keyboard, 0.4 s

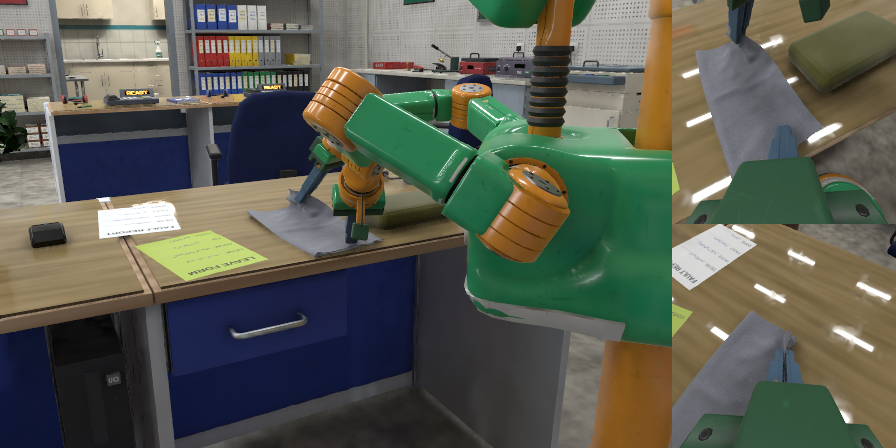R -71 300 1194, -51 79 34, 57 1 82, 3. L 25 324 998, -7 74 67, 100 1 9, 0. Camera 476, 0 29 96, 100 1 0

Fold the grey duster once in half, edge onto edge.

R> d5 f2 w17 k3 e3 l4 x3
